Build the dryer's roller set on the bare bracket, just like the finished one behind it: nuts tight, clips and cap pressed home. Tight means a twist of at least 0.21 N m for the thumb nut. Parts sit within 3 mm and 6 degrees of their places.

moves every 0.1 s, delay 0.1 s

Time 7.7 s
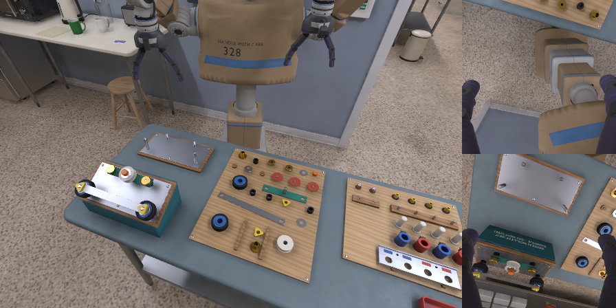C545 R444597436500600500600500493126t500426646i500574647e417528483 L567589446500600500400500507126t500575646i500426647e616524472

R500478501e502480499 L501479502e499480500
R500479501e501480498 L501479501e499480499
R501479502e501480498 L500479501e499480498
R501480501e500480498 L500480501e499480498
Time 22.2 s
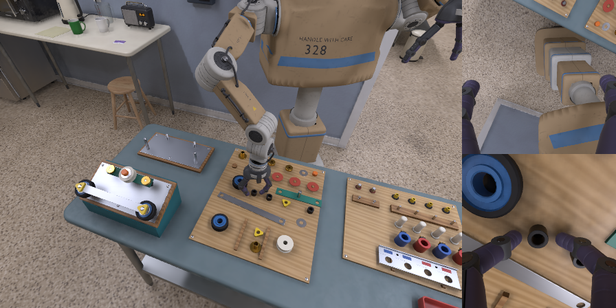C545 R524687384500600500599500510036t500473646i500526646e492579408 L646577423500600500401500489126t500575646i500426647e690510456

Rt500505500i500496501
hold
Rt500505500i500496500
Rt500505500i500494500
Rt500505500i500494500
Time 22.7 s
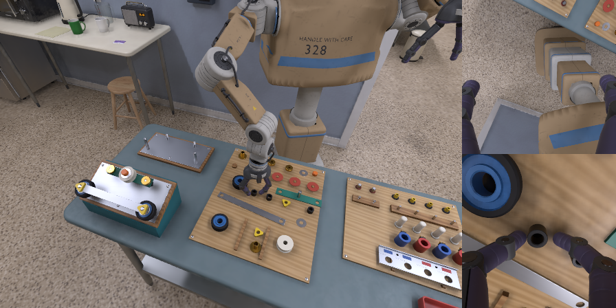C545 R524687384500600499599500510024t500480646i500521647e492579408 L646577423500600500401500489126t500575646i500426647e690510456

Rt500505500i500495500
Rt500505500i500495500
Rt500503500i500497500
Rt500504498i500492497
Rt500509496i500484494
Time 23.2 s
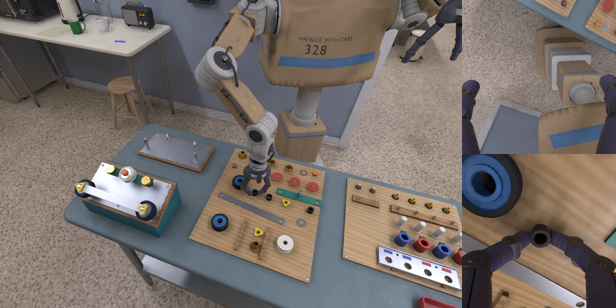C545 R524687384500600499599500510017t500484646i500518647e492579408 L646577423500600500401500489126t500575646i500426647e690510456

Rt500512494i500479491
Ri500481492
Rt500513495i500481492
hold
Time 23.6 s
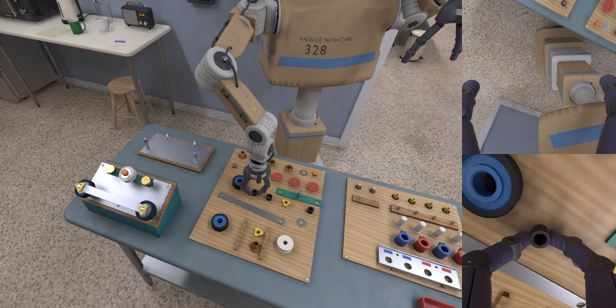C545 R524687384500600499599500510015t500485645i500517646e492579408 L646577423500600500401500489126t500575646i500426647e690510456

hold
R500495502
R500490502
R500486501
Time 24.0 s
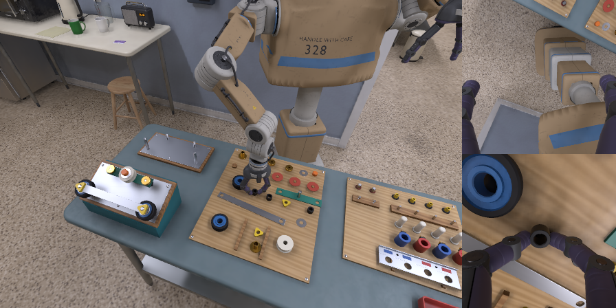C545 R524684384500600499599500510015t500485646i500517646e491578408 L646577423500600500401500489126t500575646i500426647e690510456

R500483502
R500478504
R499474507501501500500
R495471511501504500500e489481504
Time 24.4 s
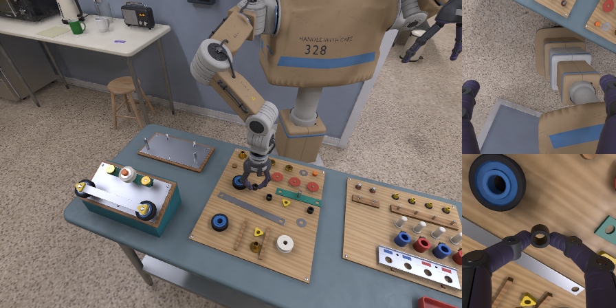C545 R524676385500600499600500510015t500485646i500517646e488573409 L646577423500600500401500489126t500575646i500426647e690510456

R491472516500506500500 Le499501498
R488478521500507500500e480486510
R484483527501508500500
R482487530501508500500
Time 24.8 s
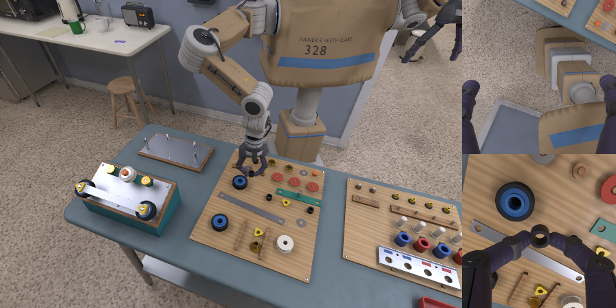C545 R517666396500600499600500498015t500485646i500517646e479566414 L646577423500600500401500489126t500575646i500426647e690510456

R480492532501507500500
R479495532501507500500
R479495531500507501500
R479495532500507501500
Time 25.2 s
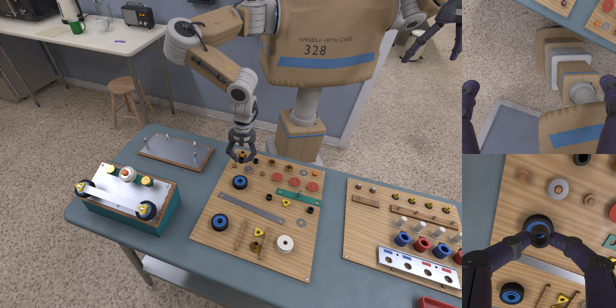C545 R508664409500600499599500487015t500485646i500517646e467566424 L646577423500600500401500489126t500575646i500426647e690510456

R479496531501507500500
R478496531501508500500
R478496530500508500500
R476496529500507500500
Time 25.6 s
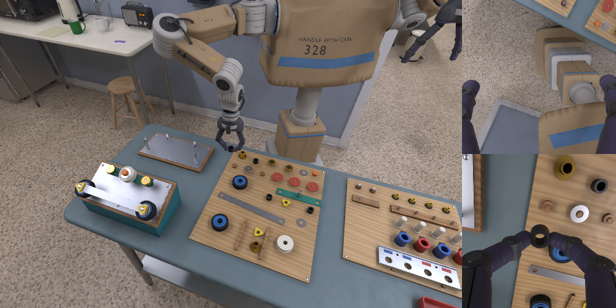C545 R498663423500600499597500476015t500485646i500517646e456567438 L646577423500600500401500489126t500575646i500426647e690510456

R475497528501507500500
R474498528501507501500
R475498527500507501500
R473499525500508500500
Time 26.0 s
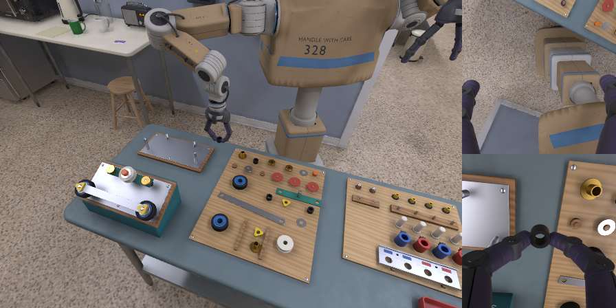C545 R488662433500600500594500466015t500485646i500517646e448570459 L646577423500600500401500489126t500575646i500426647e690510456

R471500522500508500500e493503550
R469502520500507501500
R469505518500507501500e500496537
R473506514500506501500
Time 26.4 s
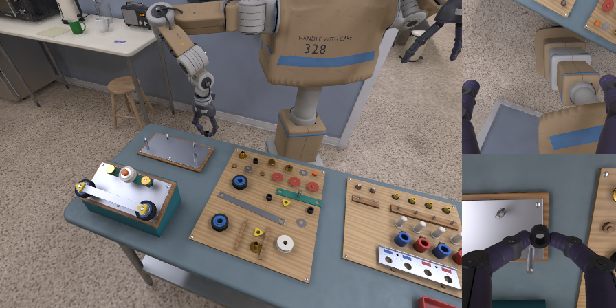C545 R473664443500600500589500455015t500485646i500517646e446570480 L646577423500600500401500489126t500575646i500426647e690510455

R477505510500505501500
R482504507
R486503506
R490503505
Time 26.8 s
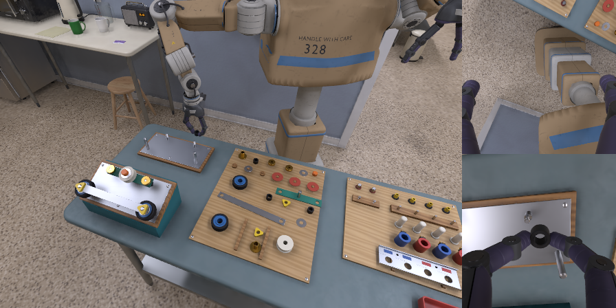C545 R466666445500600500588500452015t500485646i500517646e447569487 L646577423500600500401500489126t500575646i500426647e690510455

R493502504
hold
hold
hold
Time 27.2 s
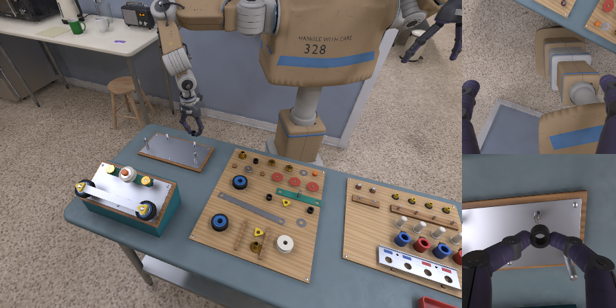C545 R464667446500600500588500452015t500485646i500517646e447569488 L646577423500600500401500489126t500575646i500426647e690510455

hold
hold
hold
R502499501
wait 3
R500501501
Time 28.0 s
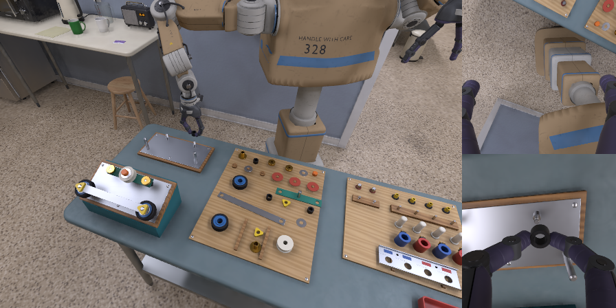C545 R464667446500600500588500452015t500485646i500517646e447569488 L646577423500600500401500489126t500575646i500426647e690510455

R499504501
R499508502
R499511503
R499511502
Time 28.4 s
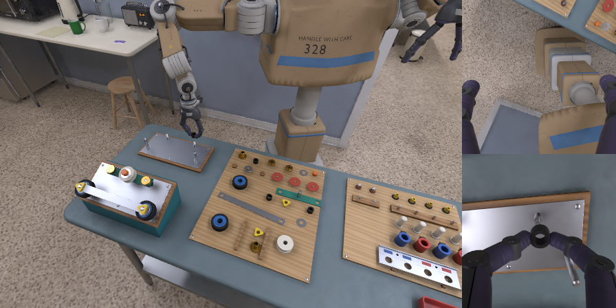C545 R463672446500600500588500452015t500485646i500517646e447570486 L646577423500600500401500489126t500575646i500426647e690510455

R499511501
R501511501
R501511502
R501508502
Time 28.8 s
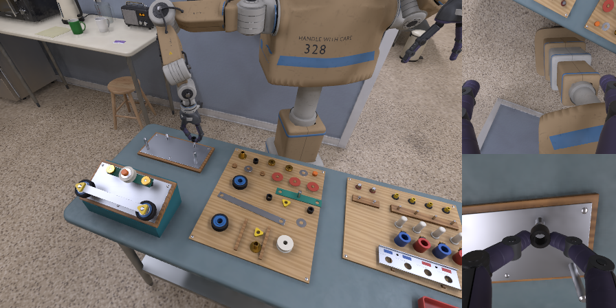C545 R463677446500600500588500452015t500485646i500517646e447570483 L646577423500600500401500489126t500575646i500426647e690510455

R501504501
R501501501
hold
hold
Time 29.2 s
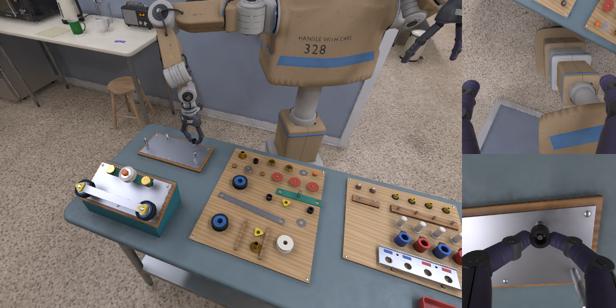C545 R463679446500600500588500452015t500485646i500517646e447570482 L646577423500600500401500489126t500575646i500426647e690510455

Re499497496
R501499500
R501500501
R501501500
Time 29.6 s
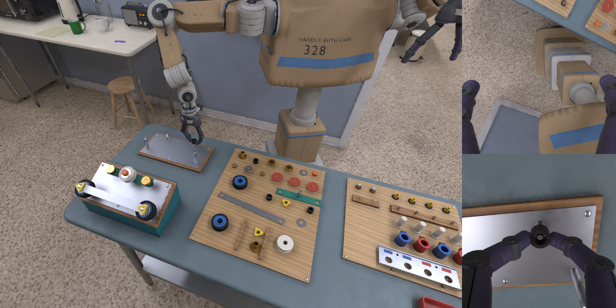C545 R463679446500600500588500452015t500485646i500517646e446570481 L646577423500600500401500489126t500575646i500426647e690510456

R501502501e499497492
R501502501
R501503501
R501503501
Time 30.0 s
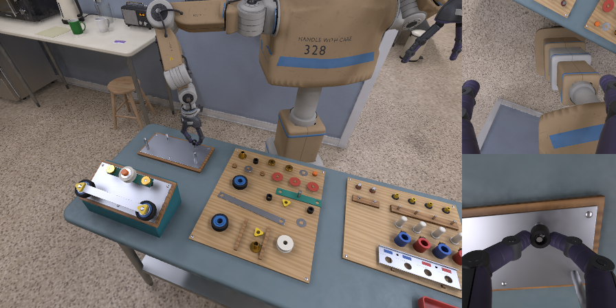C545 R463681446500600500588500452015t500485646i500517646e446569478 L646577423500600500401500489126t500575646i500426647e690510456

R501504501e500498491
R501504501
R501503501
R501503501
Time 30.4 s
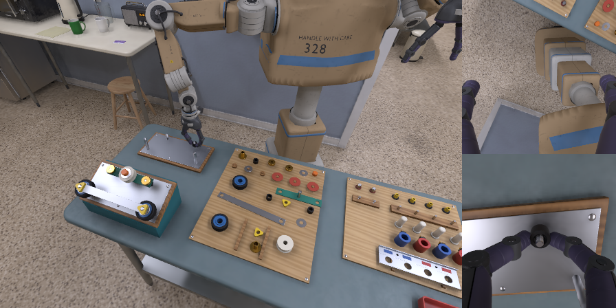C545 R463683446500600500588500452015t500485646i500517646e446569475 L646577423500600500401500489126t500575646i500426647e690510455

R501503501
R501503501
R501502501
R501501501
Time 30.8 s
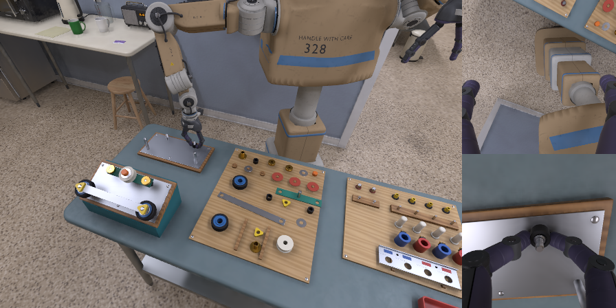C545 R463685446500600500588500452015t500485646i500517646e446569473 L646577423500600500401500489126t500575646i500426647e690510455

R501498501
hold
hold
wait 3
R501499500t500511496i500484494
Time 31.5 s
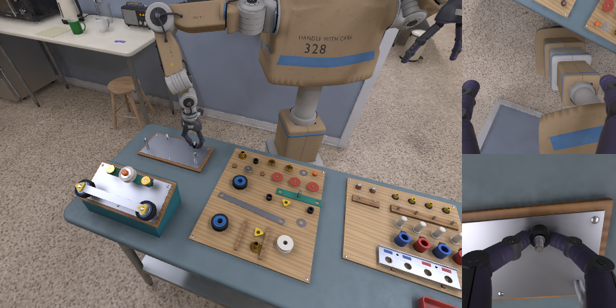C545 R463685446500600500588500452016t500484646i500517646e446569473 L646577423500600500401500489126t500575646i500426647e690510455

Rt500505498i500493498
Rt500499500i500501500
Rt500497500i500503500
Rt500496500i500505500
Rt500490500i500510500
Rt500489500i500511500
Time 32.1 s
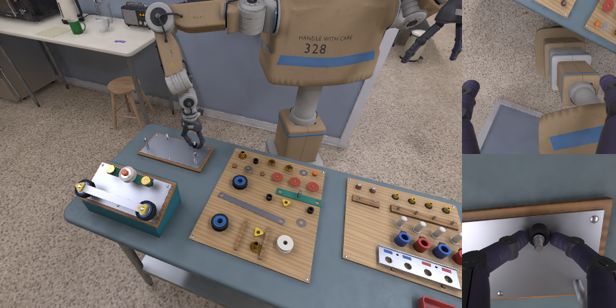C545 R463685446500600500588500452025t500479646i500521646e446569473 L646577423500600500401500489126t500575646i500426647e690510455

Rt500489500i500510500
R501498502t500493500i500508500
R501493502t500499500i500503500
R501487501t500505499i500494499
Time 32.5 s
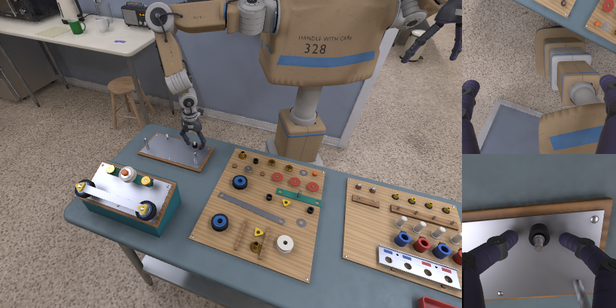C545 R463683446500600500588500452045t500469646i500531646e446569474 L646577423500600500401500489126t500575646i500426647e690510455

R501482501t500511498i500485497e500493510
R500479502t500500501i500500501
R501479502t500504500i500495500
R501483501t500497501i500505502
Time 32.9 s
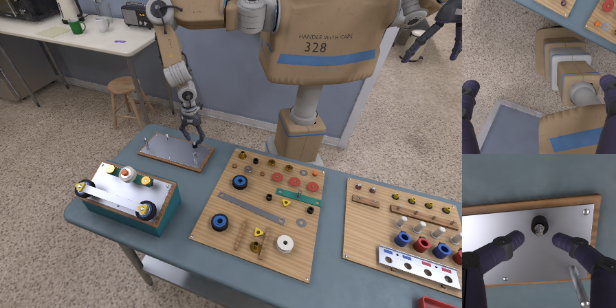C545 R463675446500600500588500452032t500475646i500524646e446566480 L646577423500600500401500489126t500575646i500426647e690509455

R501489500
R501495501i500503501
hold
hold
hold
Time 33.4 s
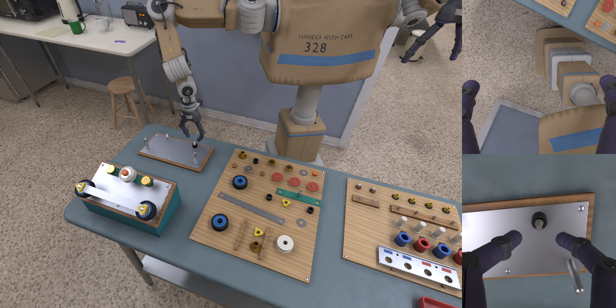C545 R463673446500600500588500452036t500473646i500526647e446566482 L646577423500600500401500489126t500575646i500426647e690509455

hold
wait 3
R503495501e500505504 Le496503503
R506490500
R510485499500499500500
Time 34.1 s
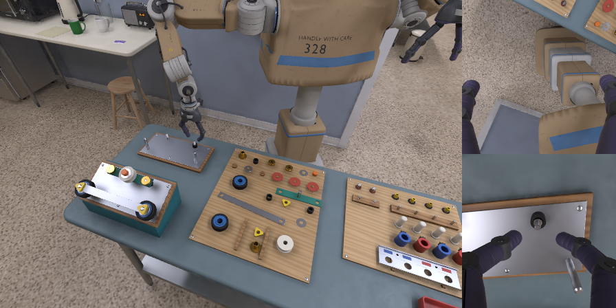C545 R464671446500600500588500452036t500473646i500526647e447567484 L646577423500600500401500489126t500575646i500426647e690510456

R515480497500496500500
R522480494500493500500
R529484491500491500500
R535491489500490500500
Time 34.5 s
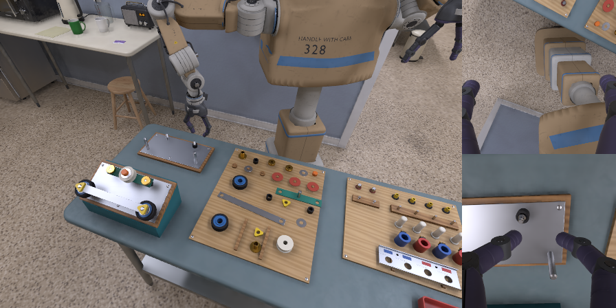C545 R473664443499600499592500460036t500473646i500526647e446566480 L646577423500600500401500489126t500575646i500426647e690510456

R539497488501490500500
R539501489501490500500
R540502489500490499500
R539501490500490499500
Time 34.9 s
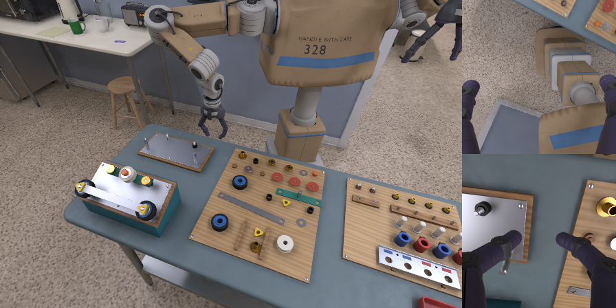C545 R490664437500600500597500475036t500473646i500526647e448571459 L646577423500600500401500489126t500575646i500426647e690510456

R540501490500490500500e520510444
R540502489500490500500
R540504489500490500500e532507445
R540507490500490500500e538506447
